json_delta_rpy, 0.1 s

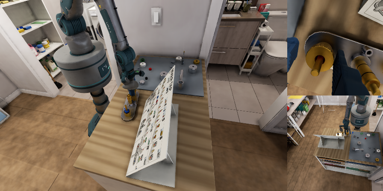R 436 -207 50, 0 0 -100, 14 -99 0, 60. Base. Camera 694 -761 615, -23 68 -70, 97 24 -8

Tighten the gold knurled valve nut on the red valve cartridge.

{"arm": {"position": {"x": 1.4, "y": 0.0, "z": -0.2}, "rotation": {"roll": 0.3, "pitch": -0.2, "yaw": 3.7}, "grip": 0.60}}
